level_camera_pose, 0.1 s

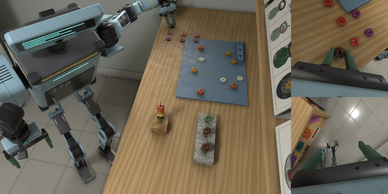R -421 812 453, 0 100 0, -78 0 -62, 110. L 129 1032 1514, 31 82 -48, -84 0 -54, 32. Base. Camera 1055, -3 76 65, 100 4 0
R395703363500600500422500438110 L532758629531582452416500446032 B500500500

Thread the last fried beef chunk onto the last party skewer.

L532758629531582452416500446022
